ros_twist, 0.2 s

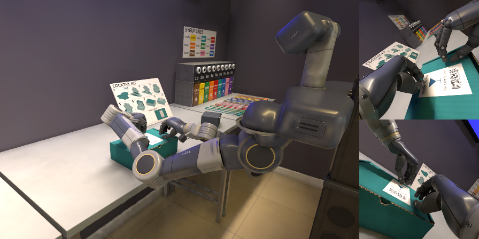R 578 50 977, 71 2 -71, 71 1 71, 5, tips 16 37 124, 21 57 125, 4 57 125, -12 58 121, -27 60 109. L 665 102 979, 17 -44 -88, -32 82 -47, 4, tips 15 -38 124, 21 -57 125, 4 -57 126, -12 -57 121, -27 -59 109. Base. Camera -102 743 1368, 61 -73 -31, -75 -66 4

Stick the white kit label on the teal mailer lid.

right_twist: {linear: {x: 0.000, y: 0.000, z: 0.000}, angular: {x: 0.00, y: 0.00, z: 0.00}}
right_gripper: {position: 0.018}
right_thumb: {thumb_x: 0.000, thumb_y: 0.000, thumb_z: 0.000}
right_index: {index_x: 0.000, index_y: 0.000, index_z: 0.000}
right_middle: {middle_x: 0.000, middle_y: 0.000, middle_z: 0.000}
right_ring: {ring_x: 0.000, ring_y: 0.000, ring_z: 0.000}
right_little: {little_x: 0.000, little_y: 0.000, little_z: 0.000}
left_twist: {linear: {x: -0.005, y: -0.021, z: -0.002}, angular: {x: 0.00, y: 0.00, z: 0.00}}
left_gripper: {position: 0.018}
left_thumb: {thumb_x: 0.000, thumb_y: 0.000, thumb_z: 0.000}
left_index: {index_x: 0.000, index_y: 0.000, index_z: 0.000}
left_middle: {middle_x: 0.000, middle_y: 0.000, middle_z: 0.000}
left_ring: {ring_x: 0.000, ring_y: 0.000, ring_z: 0.000}
left_little: {little_x: 0.000, little_y: 0.000, little_z: 0.000}
cmd_vel: {linear: {x: 0.000, y: 0.000}, angular: {z: 0.00}}
